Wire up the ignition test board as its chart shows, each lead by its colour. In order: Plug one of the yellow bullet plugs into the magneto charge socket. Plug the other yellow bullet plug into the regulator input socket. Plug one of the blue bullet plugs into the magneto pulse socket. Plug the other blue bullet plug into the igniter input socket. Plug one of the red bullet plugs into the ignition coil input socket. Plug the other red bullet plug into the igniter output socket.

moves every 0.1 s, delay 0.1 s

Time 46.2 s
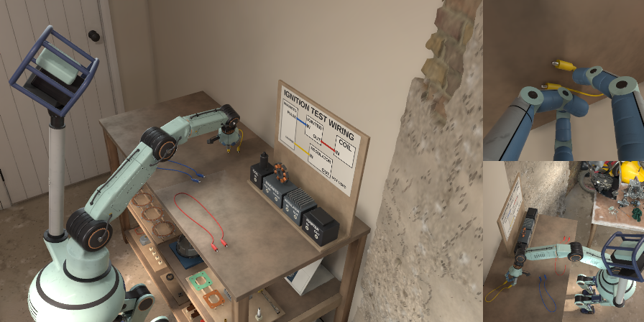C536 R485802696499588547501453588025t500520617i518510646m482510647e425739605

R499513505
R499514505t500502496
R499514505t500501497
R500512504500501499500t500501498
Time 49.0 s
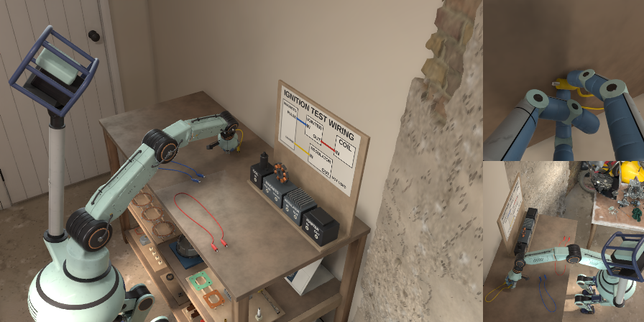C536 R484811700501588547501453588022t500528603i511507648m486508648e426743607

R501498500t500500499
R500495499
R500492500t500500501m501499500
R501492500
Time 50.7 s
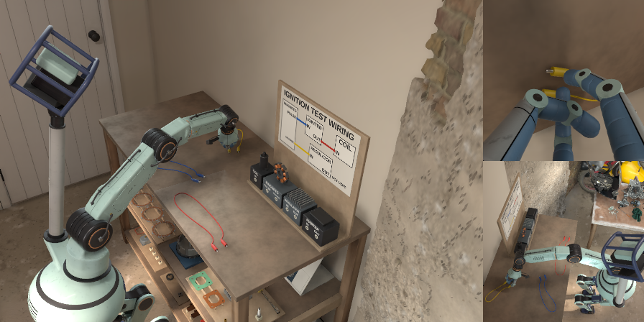C536 R484804699500589545500455589019t500527599i510503648m487507648e425741607

R498478492496499500500
R498477492496499500500t500499500
R498481493497500501500
R498485494497500501500
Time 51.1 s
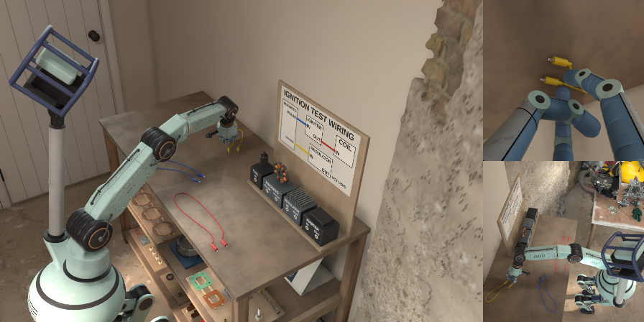C536 R483794695500592540500460592019t500528599i510503648m487507648e424740606

R498489496t500500499
R498493499499499500500
Rt500500499
R500500500
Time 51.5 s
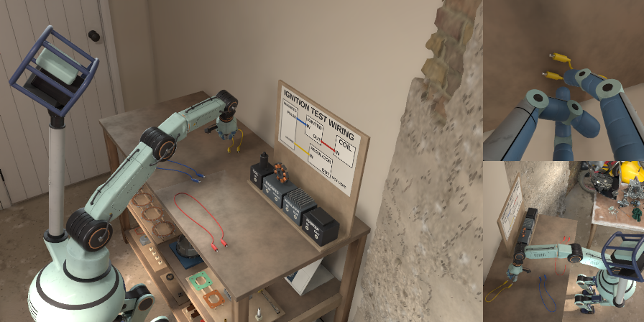C536 R483789693500593538499462593019t500527599i510503648m487507648e424740606

Rt500500501
hold
Rt500500502i501501500
Rt500493516i509506503m492505503
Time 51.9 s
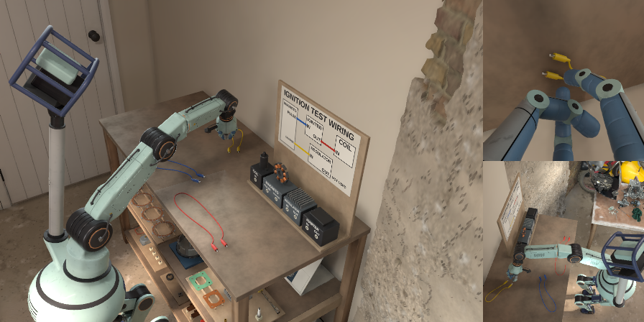C536 R482789693499593537499463593019t500527599i510503648m487507648e424740607

Rt500467540i529518506m473516505
Rt500425549i548530503m454527502
Rt500405532i551532496m451529496
Rt500431511i536523493m464521493
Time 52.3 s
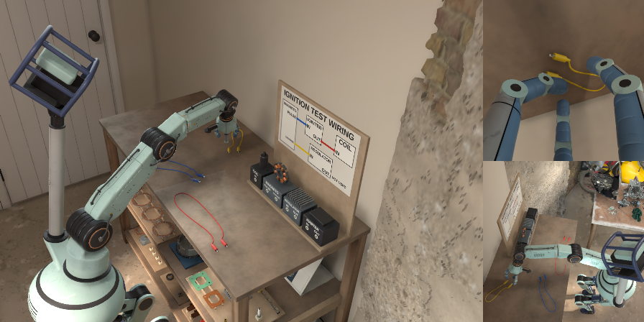C536 R483789693499593537499463593065t500479647i544524654m456525654e424740607

Rt500457495
hold
hold
Rt500503499i496498499m504498499
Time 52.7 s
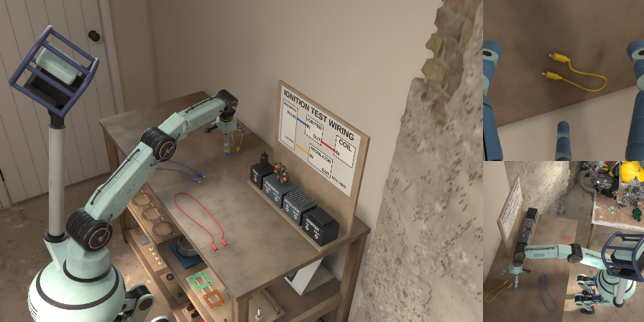C536 R483789693499593537499463593142t500419647i570541647m429541647e424740607

Rt500514500i491494500m510494500
Ri491494500m510494500
Rt500509499i491495499m510495499
Rt500505499i491495499m510495499
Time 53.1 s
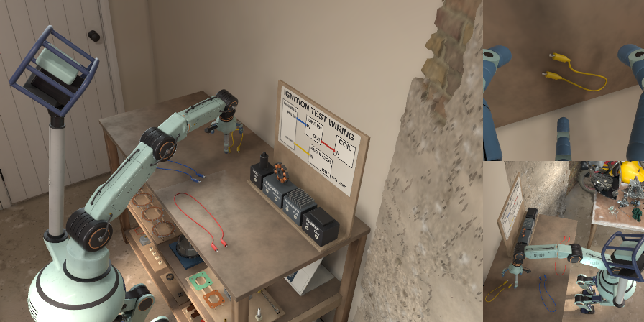C536 R483789693499593537499463593123t500432647i561535647m439535647e424740607

Rt500504500i491495500m510495500
Rt500505500i490494500m511494500
Rt500506500i489494500m511493500
Rt500508500i490494500m511494500
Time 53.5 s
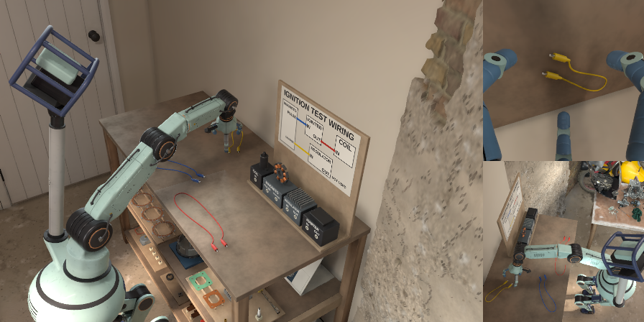C536 R483789693499593537499463593101t500438647i550529647m451528646e424740607

Rt500508500i490494500m511494498
Rt500508500i490494495m511494494
Rt500508500i490494492m510494490
Rt500509500i488493487m511493488
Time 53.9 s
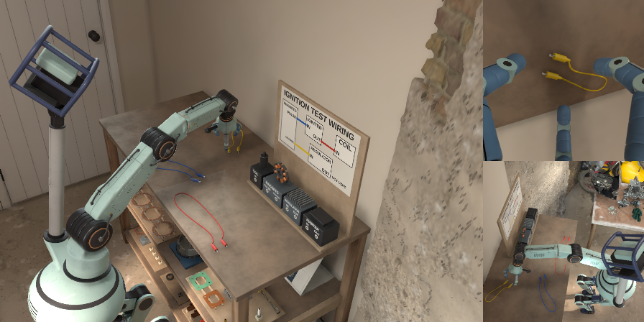C536 R483789693499593537499463593074t500447647i537521644m465520643e424740607

Rt500511496i490494490m510494492
Rt500512492i490495494m509494496
Rt500512489i491495498m508495499
Rt500512489i495497499m505497499
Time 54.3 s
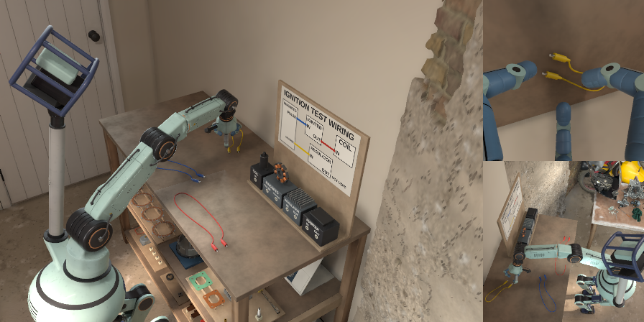C536 R482789693499593537499463593043t500463639i523513633m478512633e424740607

Rt500510493i495497499m504498499
Rt500507497i497498500
Rt500506499m502499500
Rt500505500
